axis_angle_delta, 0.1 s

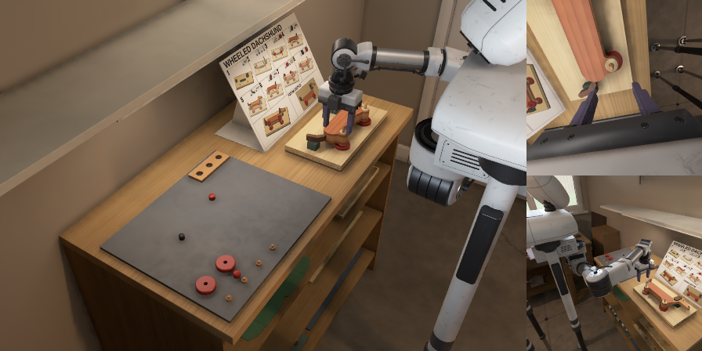R 580 -233 121, 0 -1 -100, -100 1 0, 62. Base. Camera 88 900 956, 42 -64 -64, -84 -54 -1

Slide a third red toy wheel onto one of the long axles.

position: 0.6 7.1 -0.3; rotation: 0.99 0.15 0.05 0.4
